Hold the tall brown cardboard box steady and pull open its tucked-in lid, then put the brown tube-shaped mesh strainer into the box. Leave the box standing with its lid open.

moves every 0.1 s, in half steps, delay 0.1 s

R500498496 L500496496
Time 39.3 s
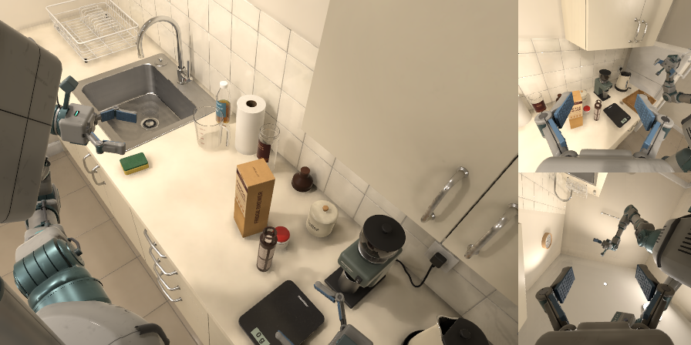C550 R531671311428509568437533429096e557736240 L444651395599515498499491400096e372720395

B500503500
B500511500
B500522500
B500534500
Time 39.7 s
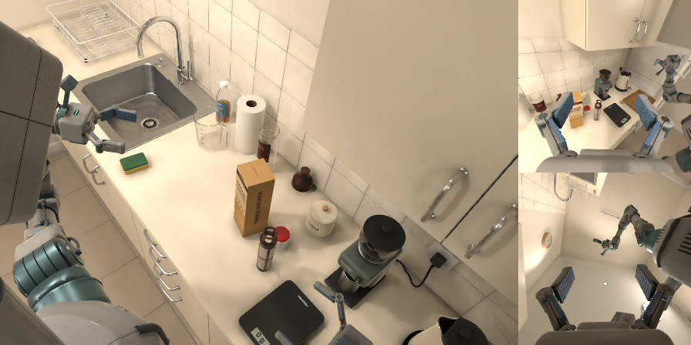C550 R531671311428509568437533429096e556736241 L444650395599515498499491400096e370720397

B500544499
B500552499
B500558500
B500563500
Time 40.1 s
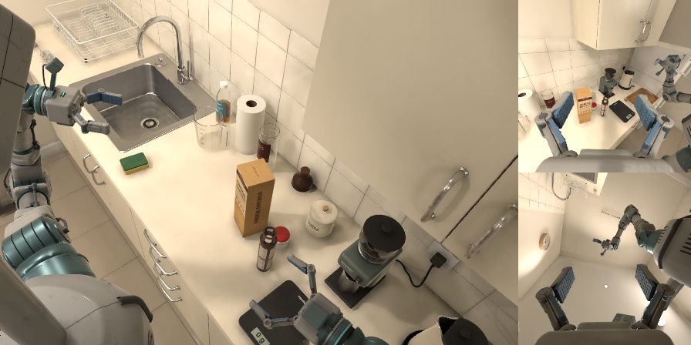C550 R518671327428509568437533429096e545735256 L431651412599515498499491400096e360721410

B500566499
B500566499
B500565500
B500563500
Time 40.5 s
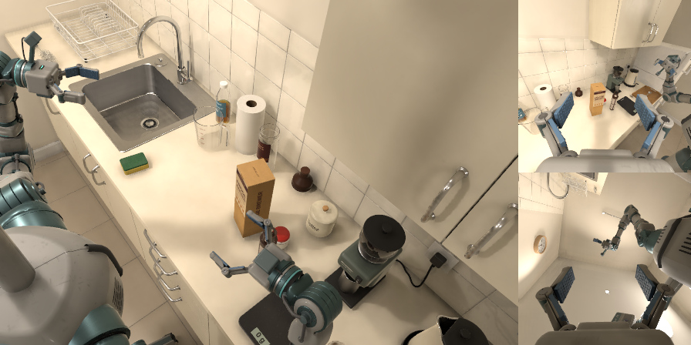C550 R498671350428510569437533429096e527736277 L411651435599515498499490400096e341721432

B500559500
B500553500
B500545500
B500536499
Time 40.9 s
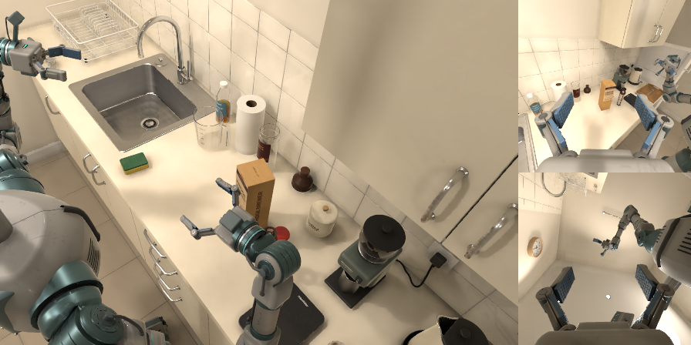C550 R482671369428510569437533429096e510736295 L395651454599514497499490400096e325720451

B500525499
B500514500
hold
hold
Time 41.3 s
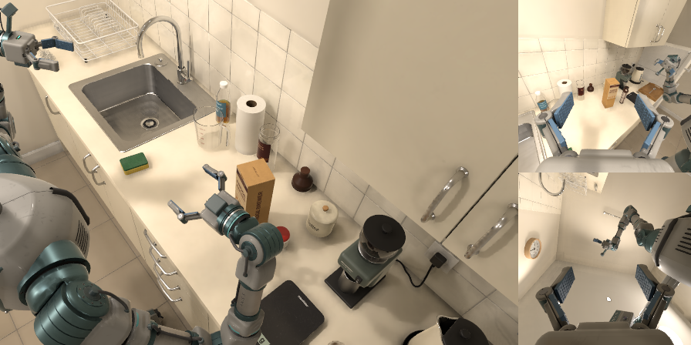C550 R476671376428510569437533430096e502736303 L389651461599514497499490400096e317719461

hold
hold
hold
hold
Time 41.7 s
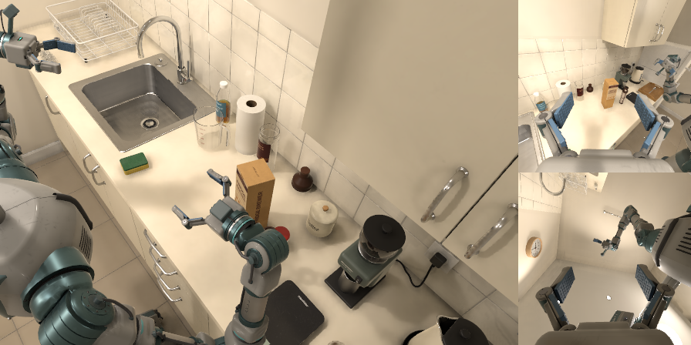C550 R478671373428509569437533430096e502736303 L391651458599515498499491400096e317719461

hold
hold
hold
hold
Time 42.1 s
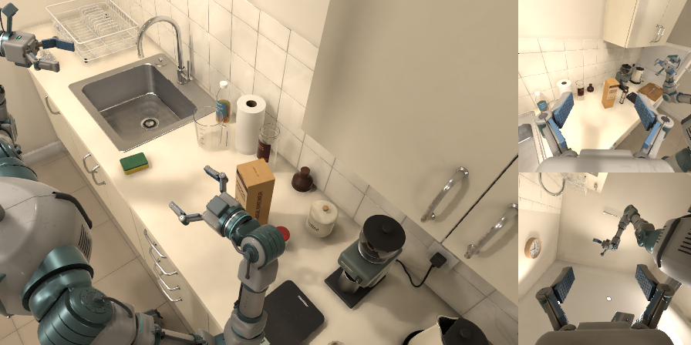C550 R476671375428510569437533429096e502736305 L389651461599514497499490400096e317720461

Le493498497 B500500500
R501498495 L501496495e476494487
Le465490481
Le461488479
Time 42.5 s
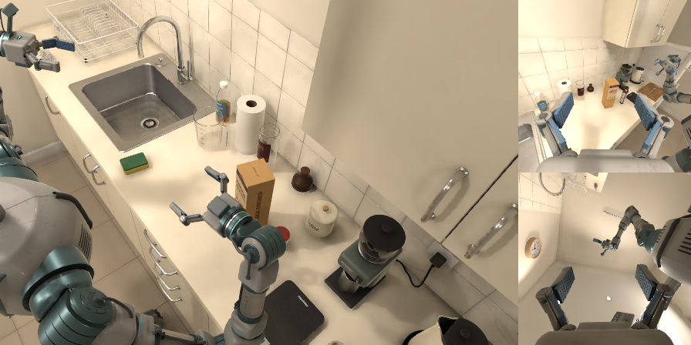C550 R477671375428509569437533430096e502736305 L390651460599515497499491400096e315720459

Le461488479
Le463486478
L500496496e466486479
R502500499501500497500 L509498495498500497500e474490481
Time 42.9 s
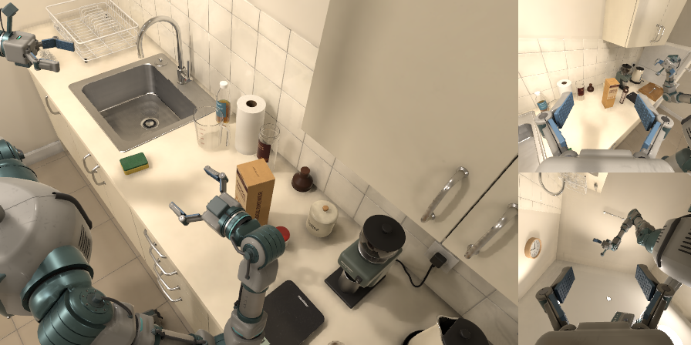C550 R477671375428509569437533430096e502736305 L390651460599515497499491400096e307717455

R502502503501502495500 L529502498495502491500
R506506510502506492500 L557506501492504484500
R511512519503508486500 L582510504488506477500
R513518525505510481500 L598514504483506473500
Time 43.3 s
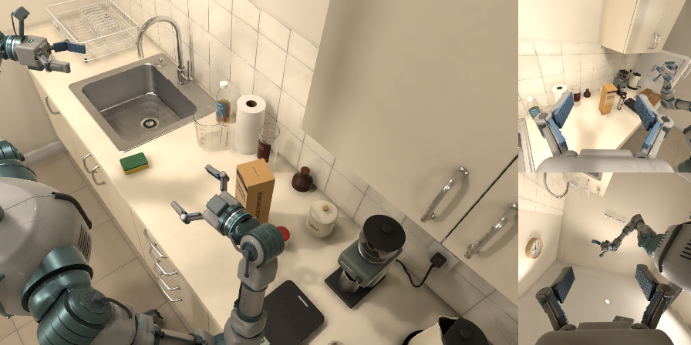C550 R477672377430512571437537432096e503735305 L398652461600506495496486401096e304716452

R512518528505512478500 L604518502482506471500
R513518529505512478500 L602522499483504473500e504482514
R515518528505512478500 L600526495487504475500e505464523
R513518525504512479500 L592530493489502478500e509454530
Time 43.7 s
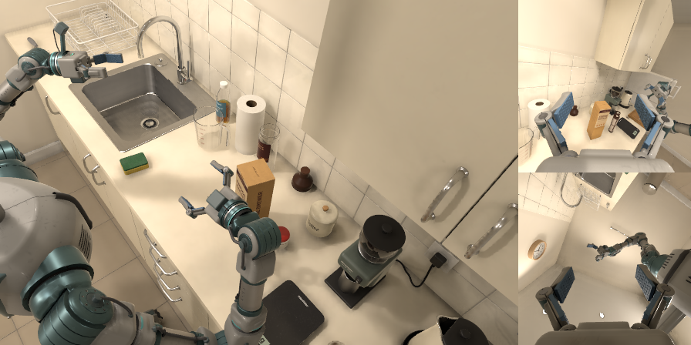C550 R480677384439520576439549438096e503735306 L421657462599486491488475404096e305715454

R511514522503510482500 L575530492490500483500
R509512518505508485500 L562528490493500488500
R508510516503508486500 L557526489494500490500
R508510514502506487500 L550528490495498491500
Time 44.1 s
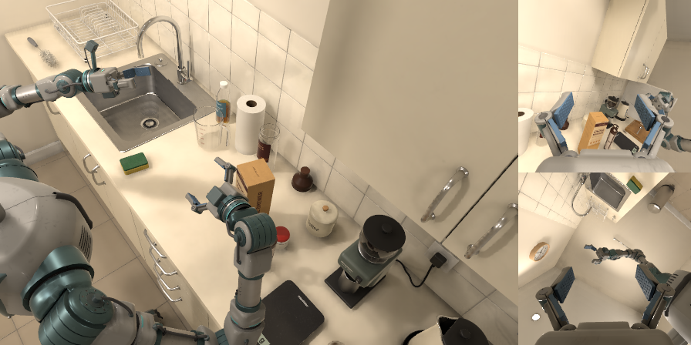C550 R483680390447525581442559443096e503734307 L437664461596474491483471406096e308705461

R508508514503506489500 L546528491497498495500e534478529
R507508512504506488500 L543528490498498497500e541504524
R507510515503508486500 L548534487497498495500e554530523
R511514522504510484500 L561550481498496497500e568544524
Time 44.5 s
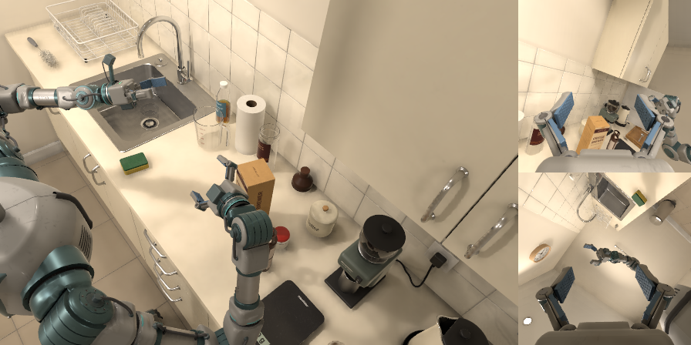C550 R485683394453529584445565447096e503734307 L447671460595470494484468407096e316701467

R514518527505510481500 L573564477497494499500
R515518528505512478500 L574572471499492503500
R515518528505512478500 L568578470501490506500
R513518529507512477500 L561582465503490510500
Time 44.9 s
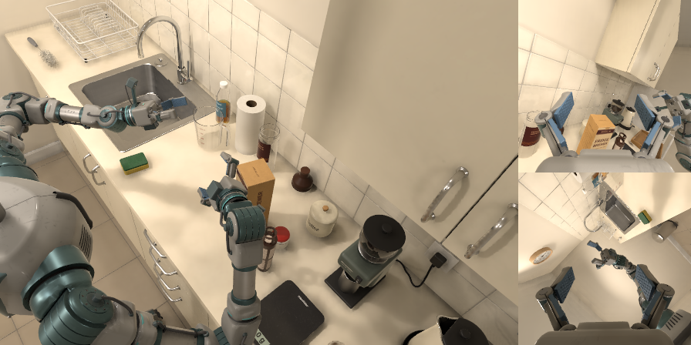C550 R488687400464532588452574453096e503735308 L462685456595469499488467406096e331711471

R513518529507512477500 L554586462505490511500
R513516529505512478500 L550588463505488516500
R515518528504512476500 L545590463507486519500
R515518528504514476500 L537590461508486521500
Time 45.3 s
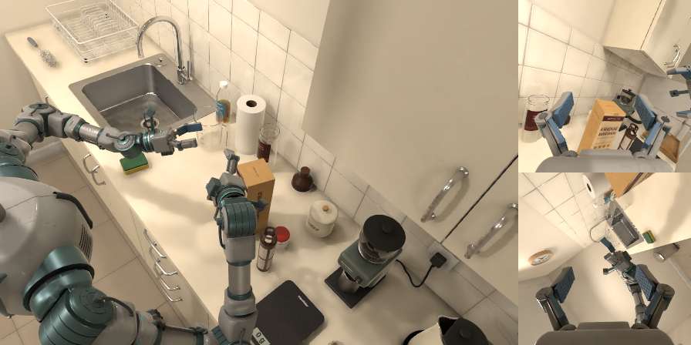C550 R491691408477533591462583460096e502736310 L474705449597478507500470405096e344720471

R513518529505514478500 L533594459509486523500
R513516529505512478500e488514514 L530594461510484524500
R513516529505512478500 L529594459510484524500
R513518529505512478500 L529594459510484524500
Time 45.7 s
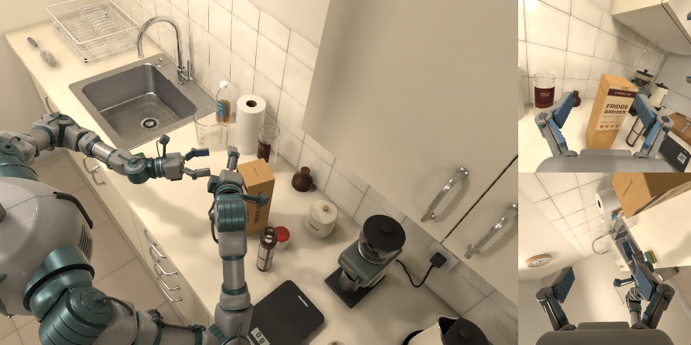C550 R494696415491533594473590466096e500738312 L481726441598493517515478404096e356727469

R513518529505512478500 L529594459508484525500
R513518529505512478500 L527594460508484525500
R513518529505512478500 L527594460510484524500
R511516526505510478500 L527592460509484523500e563538457
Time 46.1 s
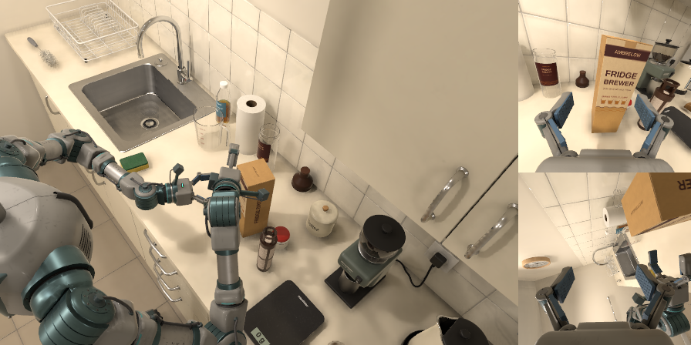C550 R497700422505530595486595471096e498740314 L488747433596509528529489405096e368736462

R509512523506510482500 L524584462508486521500
R507508515504508488500 L517564471506490517500
R502504508502504492500 L509540480503492512500
R499500503 L502516492501496506500
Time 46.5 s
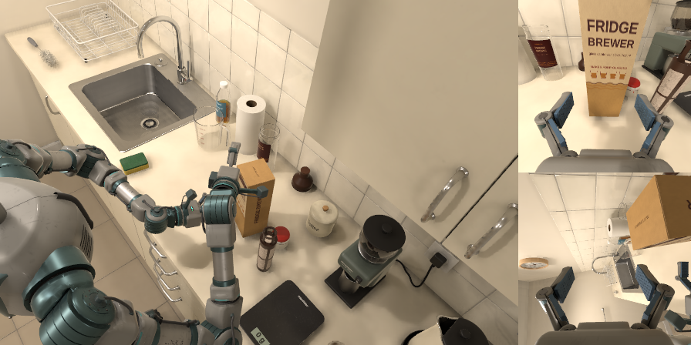C550 R500703426514526596496597474096e495743316 L493764426591519538539499408096e379744453

hold
R497496499
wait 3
R496494498 L497494499
R495494499
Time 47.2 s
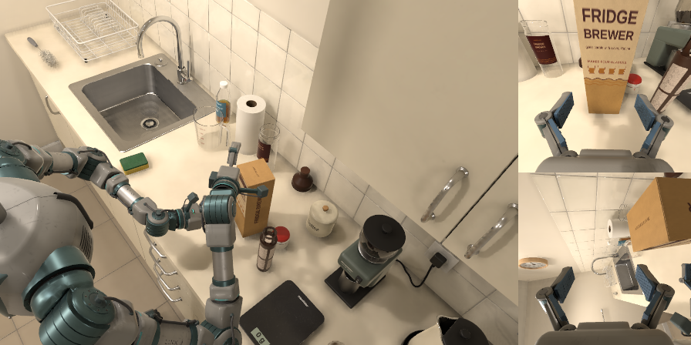C550 R500703427514526596496597475096e495743317 L493765426590521539540500408096e380745452

L497494499
hold
hold
R498504501 L515500505
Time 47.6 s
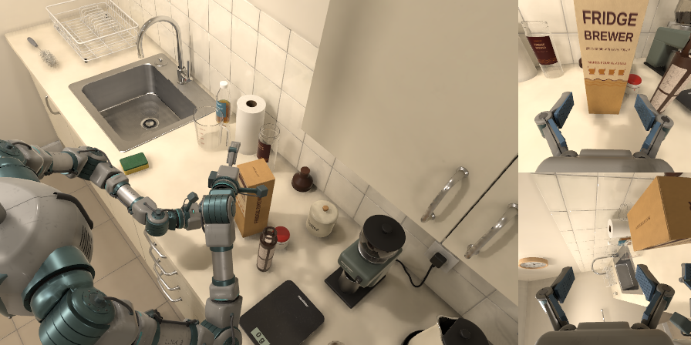C550 R500703426514526596496597475096e495743317 L493764426590521539540500408096e380744452

R498514501 L532504511
R499524505 L545506517
R500532507 L551508518499500503500
R501534509 L549506519
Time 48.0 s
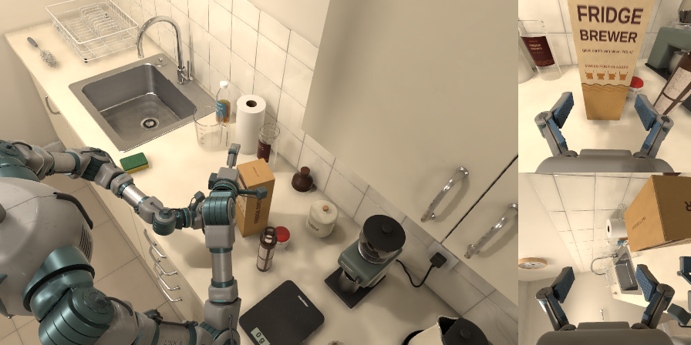C550 R500706427514526596496597475096e494744316 L499766428590521539540500408096e385744451

R502532508 L545502520
R501522509 L538502517500500500500
R500512507 L532500514
R499504503 L517500508
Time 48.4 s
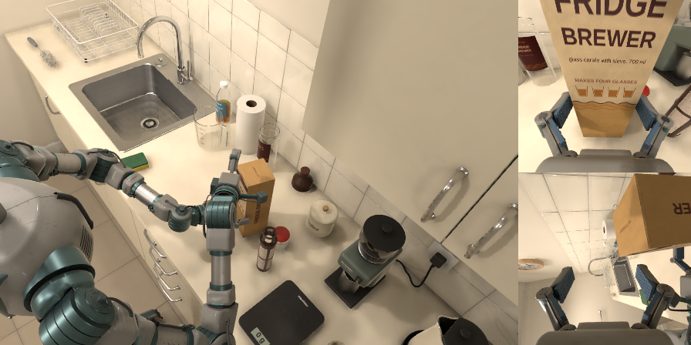C550 R500713429514526596496597475096e491747314 L510767432590521539540501408096e392742448

R497500499
hold
hold
hold
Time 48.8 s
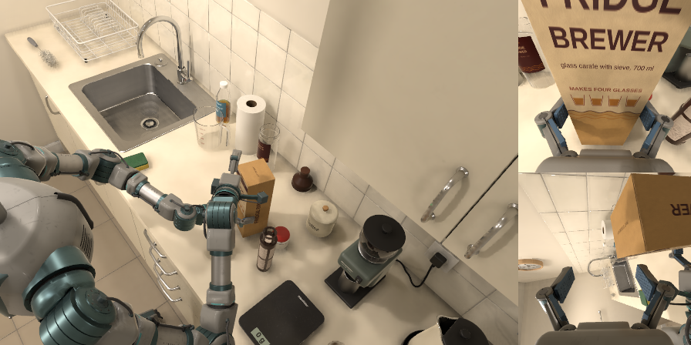C550 R501714430514526596496597475096e491747314 L512768433590521539540501408096e393742448

hold
L497496499500500500488
hold
hold
hold
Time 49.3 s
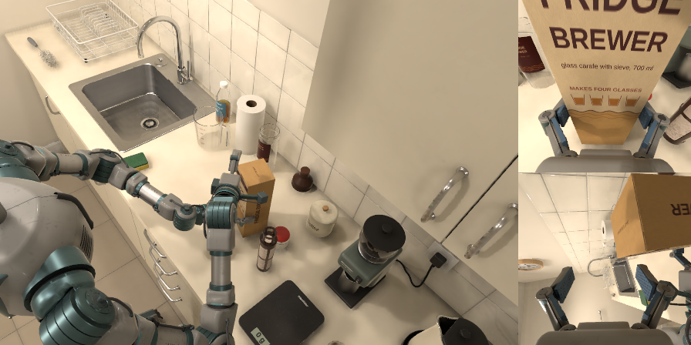C550 R501714430514526596496597475096e491747314 L512767433590522539540501408090e393742448

hold
L498496501500500500495
hold
hold
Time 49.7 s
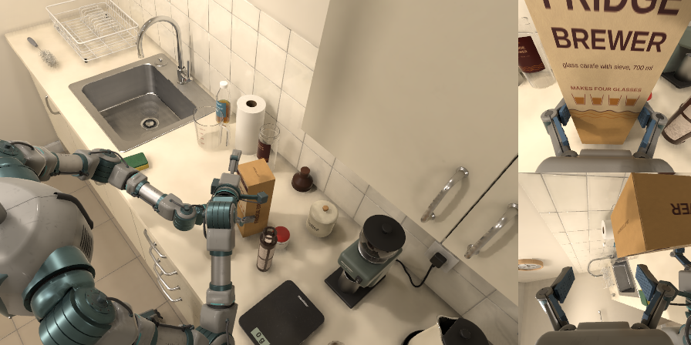C550 R501714430514526596496597475096e491747314 L512767433590522539540501408089e393742448

hold
R503498510
R510498520
R512498521
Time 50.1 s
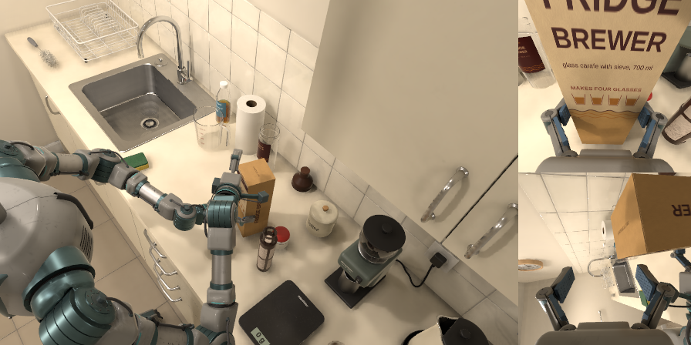C550 R502715431514526596497597475096e491747315 L512767433589522539540501408089e393742448

R514498515499502498500
R510496508
R505496504
R501494502
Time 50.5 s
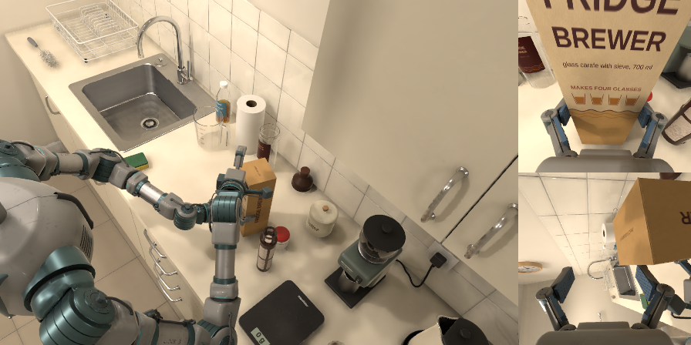C550 R504715434515526595497597474096e492746317 L513767434589522539540500408089e394742448

R500488500
R500482500
R498476501500500500500e503494512
R501472502499500505500e506490517
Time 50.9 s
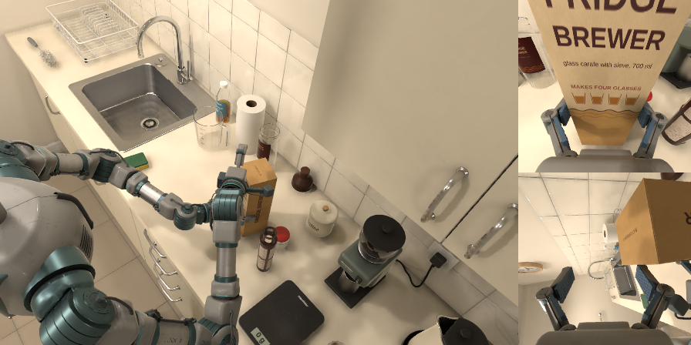C550 R505713434515526595496596474096e493745318 L513767434589522539540501408089e394742448

R504470502497500511500e514482522
R511464507493500519500e520470530
R518462510490500525500e524460539
R522464510487500529500e524458539
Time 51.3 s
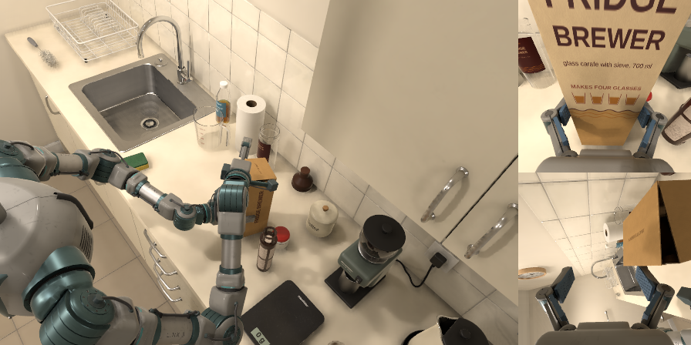C550 R507706435512531594486594470096e496741323 L512767433590522539540501408089e393742448

R521470508487500529500e520462537
R516476507490500522500
R509486504494500513500
R503492501497500507500
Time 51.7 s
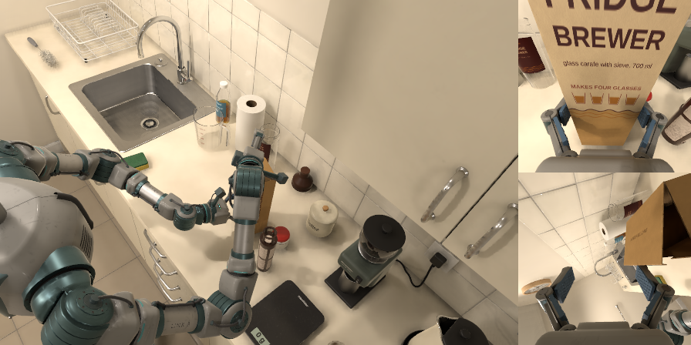C550 R511701437505540591469588463096e500733330 L512767433590521539540501408089e394742448

hold
hold
hold
R487496494501500495500
R477496488504500491500
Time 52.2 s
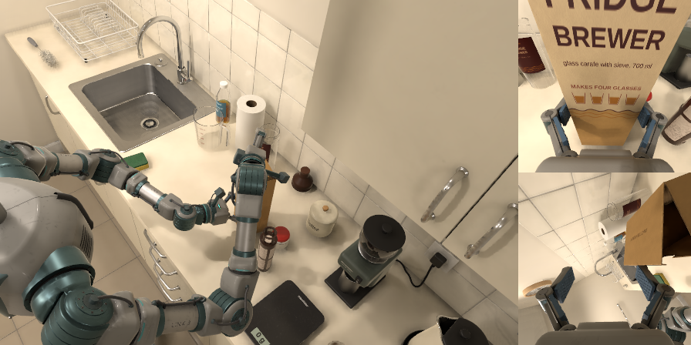C550 R512701437504542591467586462096e500732331 L512767433590521539540501408089e393742448

R468506482506500487500
R469518479505500485500
R483526484505500485500
R502528492506500487500 L497498499
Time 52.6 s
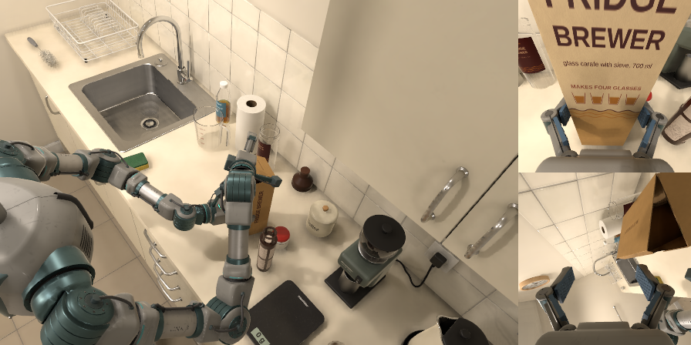C550 R507703434507538592474590465096e499736326 L512767433590521539540501408089e393742448

R522520501505500490500
R537504510
R546486519e509482515
R554476523e513472525
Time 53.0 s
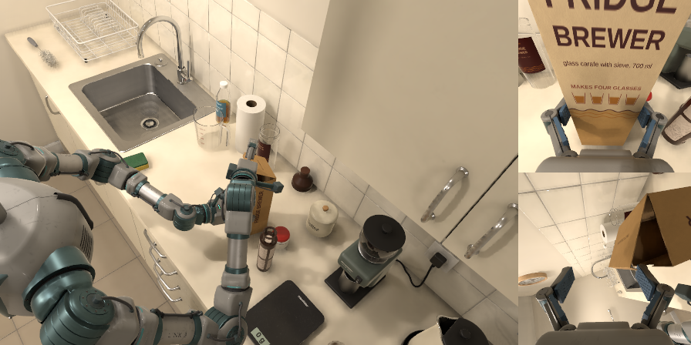C550 R511707434510535593481593468096e498738323 L512767433590521539540501408089e393742448

R558468526e519464528
R563466527e520460532
R565472526
R562482525
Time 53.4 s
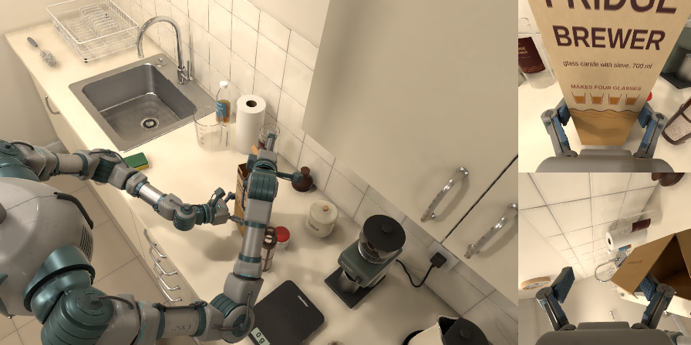C550 R524702440509535593481593467096e502731328 L512767433590521539540501408089e393742448

R554492523502502499500
R544500518
R529502513
R516502507
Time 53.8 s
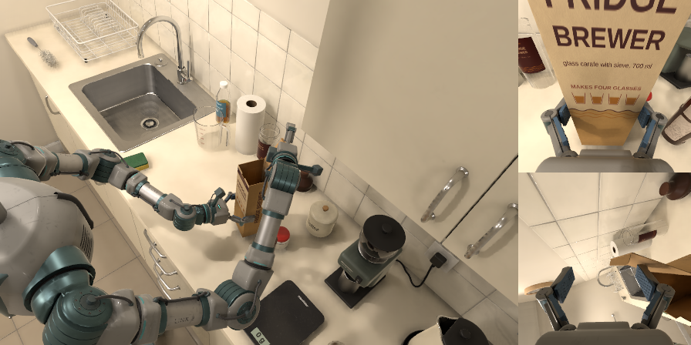C550 R536701445510534593481593468096e504725333 L512767433590521539540501408089e393742448

R505500501
R500498500
hold
hold
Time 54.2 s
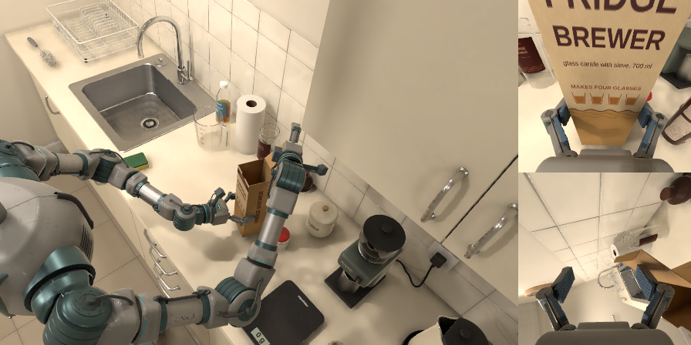C550 R539701446510534593481593468096e504724334 L512767433590521539540501408089e393742448

hold
hold
R487494482494500501466
R477492462485500502500
R475494447474502504500
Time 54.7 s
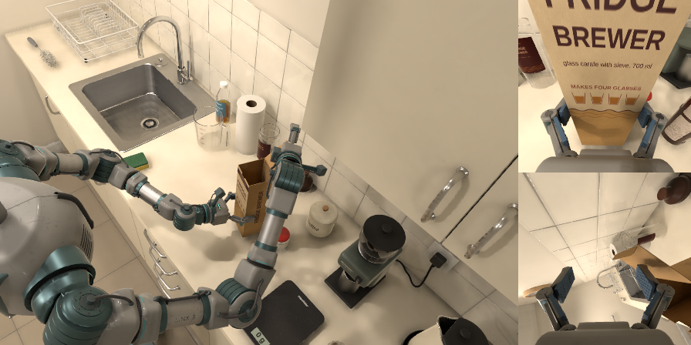C550 R537701444510537592481592465094e505724333 L512767433590521539540501408089e393742448

R476500445466502506500
R482510450464502506500
R490518457462502507500e514468503
R495522461462502507500
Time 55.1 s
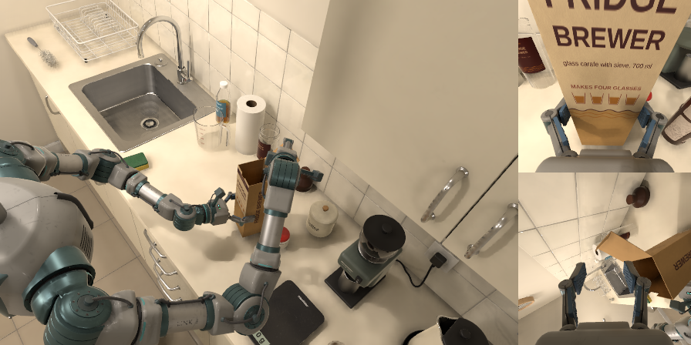C550 R534703433510558581477580445062e509719328 L512767433590521539540501408089e393742448

R496522463462502507500
R496524463462502507500
R495522461462504507500
R494528459464504506500
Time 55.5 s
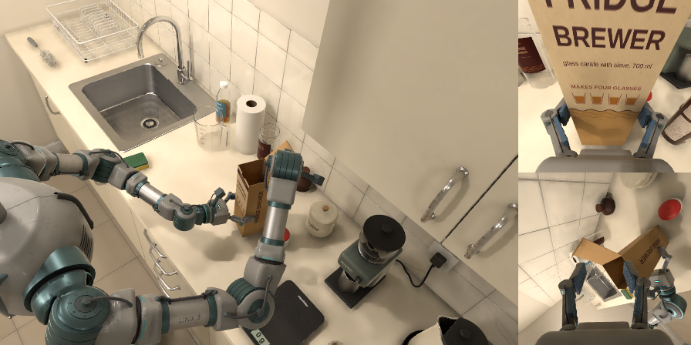C550 R533707426508576565472564428062e511713329 L512767433590521539540501408089e393742448

R494532455464502506500
R491536451462502507500
R489540448462504507500e509476492
R490546445464504506500e514470477
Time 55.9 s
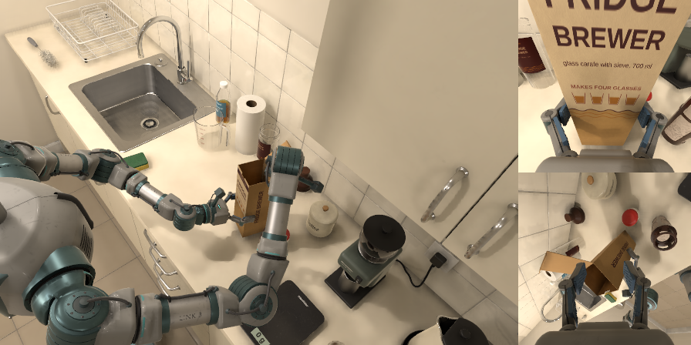C550 R532716415505592538468538413062e513709329 L512767433590521539540501408089e393742448

R490550441464502506500e516468472
R488556437464502506500e516466472
R489556439466504506500e513468476
R490546450473504505500e509472480
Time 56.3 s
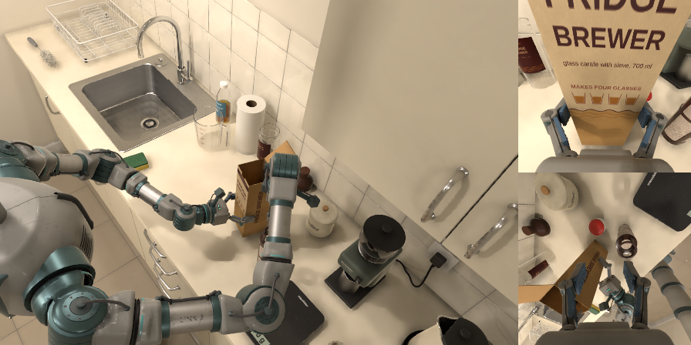C550 R530728402502599512465512407062e516702322 L512767433590521539540501408089e393742448

R490532464480502505500e505480490
R493514481489500502500e502492499
R496502493e499500503
Re499498503
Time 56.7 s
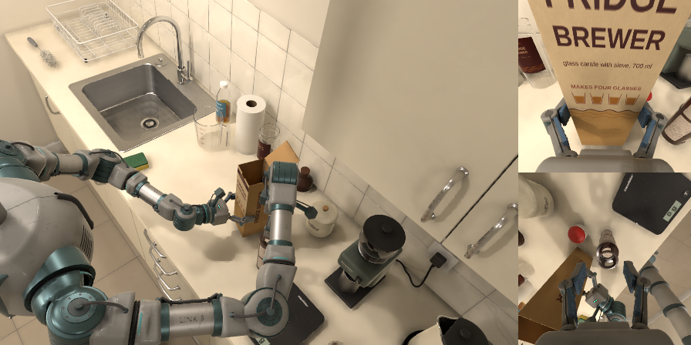C550 R529734395500600500463501407062e518698318 L512767433590521539540501408089e393742448

hold
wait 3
R497498502
hold
hold
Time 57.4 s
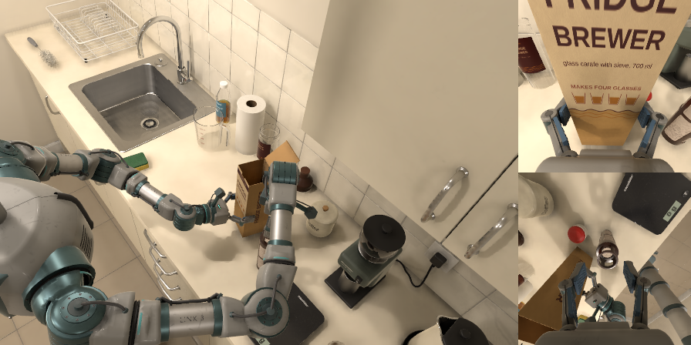C550 R529734395500600500463500407062e518698318 L512767433590521539540501408089e393742448

R496496500
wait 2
R496508500
R495520499498500501500e500500500
R495530496e501496495
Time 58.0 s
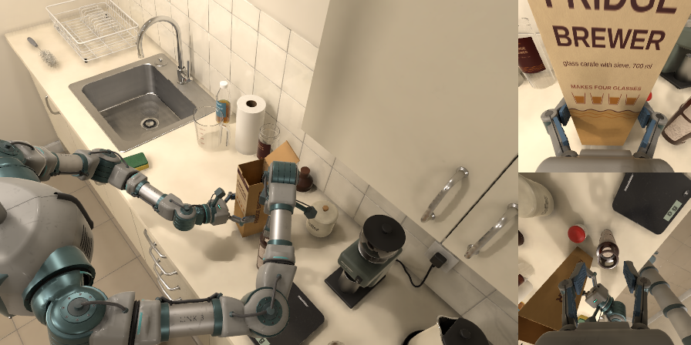C550 R529735396500600500463501407062e518698318 L512767433590521539540501408089e393742448

R495532496e500502493
R495528496501500502500
R495522496
R496512498
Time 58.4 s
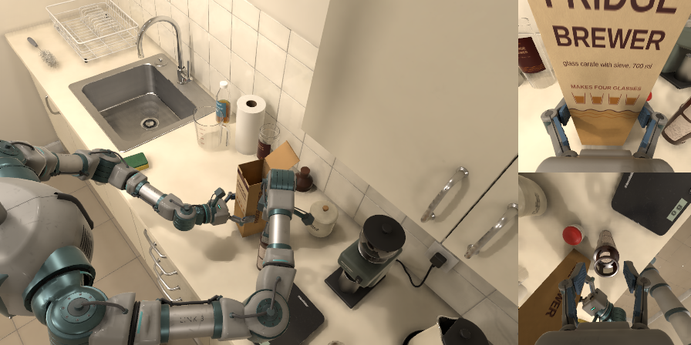C550 R528742395500600500464500407062e518699316 L512767433590521539540501408089e393742448

hold
hold
hold
R497496499500500500471
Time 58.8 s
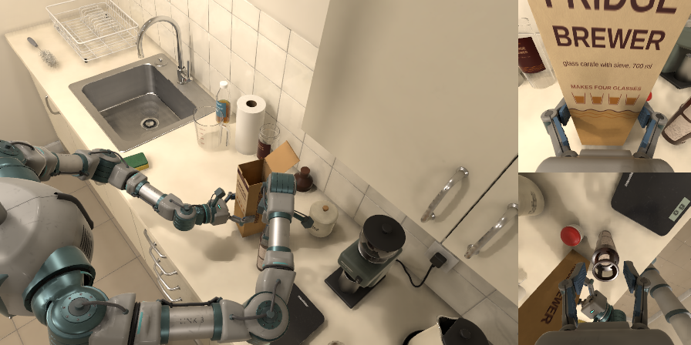C550 R528744395499600500464500407062e518700316 L512767433590521539540501408089e393742448

hold
hold
hold
hold
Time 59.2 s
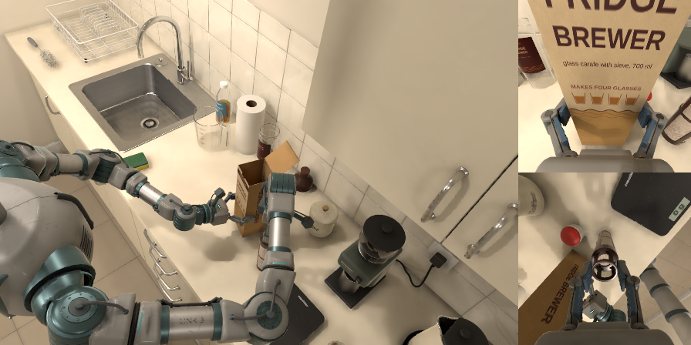C550 R528744394499600500464500407041e518700316 L512767433590521539540501408089e393742448

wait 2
R497498502500500500490
R497490502
R496476500
R493456497501500497500
